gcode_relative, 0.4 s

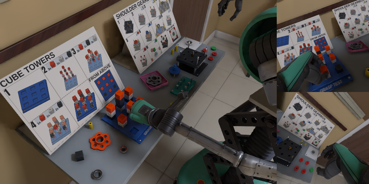R 431 -172 1034, 9 2 -100, 97 22 10, 40, tips 15 19 124, 21 74 125, 4 74 125, -12 75 122, -27 77 109. L 286 407 862, 32 -26 -91, -92 -31 -24, 11, tips 16 -29 124, 15 -64 125, 7 -45 63, -11 -43 56, -22 -42 51. Camera -134 738 1519, 57 -41 -71, -58 -82 1

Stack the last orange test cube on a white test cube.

T1 G91 G1 X0.0 Y0.0 Z0.0 A0.0 B0.0 C0.0 S40.3
T2 G91 G1 X2.2 Y-1.1 Z-4.0 A-4.3 B-5.7 C3.4 S0.0
